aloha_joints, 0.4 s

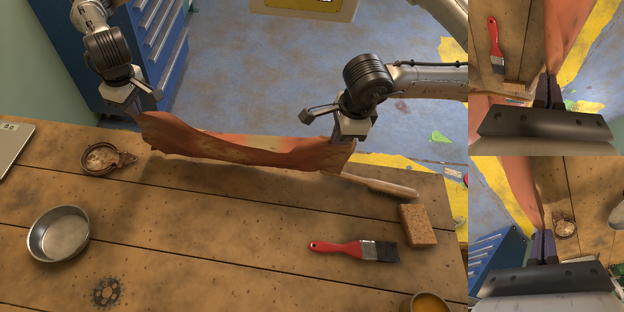R joints 57 63 -51 110 79 -103 -40, 472 -375 225, 0 0 -100, 99 -17 0, 2. L joints 80 37 -80 112 83 -96 -6, 472 129 225, 0 0 -100, -98 -17 0, 2. Torso joints 361. Camera 943 -26 802, -55 -11 -83, -19 98 -1
[1.390, 0.640, -1.403, 1.958, 1.456, -1.677, -0.097, 0.03, 0.992, 1.107, -0.890, 1.918, 1.387, -1.794, -0.694, 0.02, 0.361]

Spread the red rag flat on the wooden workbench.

[1.389, 0.639, -1.404, 1.956, 1.456, -1.677, -0.101, 0.06, 0.992, 1.106, -0.891, 1.917, 1.386, -1.794, -0.694, 0.00, 0.361]
